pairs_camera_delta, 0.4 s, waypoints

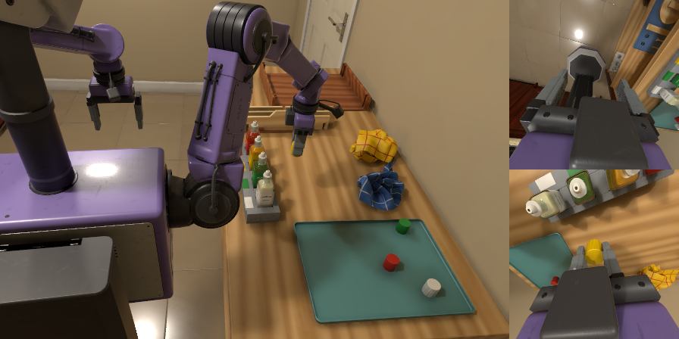R 121 -65 1036, -8 76 65, 0 -65 76, 32. L -351 -120 945, -8 76 65, 98 -5 19, 94. Base. Camera 801, 8 -76 -65

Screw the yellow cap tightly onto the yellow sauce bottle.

R: position x=-90 y=-62 z=+30 rotation rx=+3.6 ry=-30.2 rz=-25.6 grip=-32 | L: position x=+0 y=+0 z=+0
